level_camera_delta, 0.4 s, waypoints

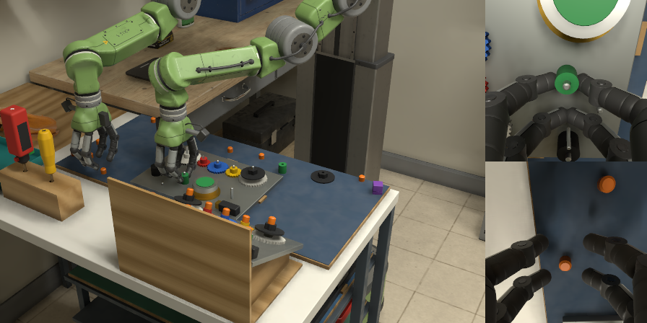R -360 746 1302, 0 100 0, 54 0 84, 30, tips 19 -23 147, 18 23 146, -18 23 146, -18 -23 147. L -158 752 1240, 0 100 0, -53 0 -85, 13, tips 18 14 146, 18 -14 146, -18 -4 146, -18 7 146. Base. Camera 793, 0 50 86, 100 1 0

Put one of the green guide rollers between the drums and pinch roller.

R500500500500501501499i500500500m500500500r500500500 L500500500501501500505t500503500i500497500m500498500r500503500 B500500500
